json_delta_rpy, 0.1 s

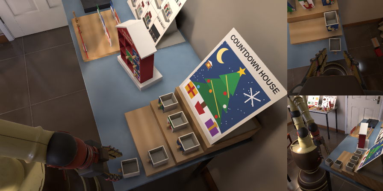R 445 -127 877, 37 -6 -93, -14 -99 0, 61. Base. Camera 474 -325 1639, 18 48 -86, 94 -35 0

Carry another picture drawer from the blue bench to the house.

{"arm": {"position": {"x": 0.7, "y": 0.2, "z": -1.3}}}
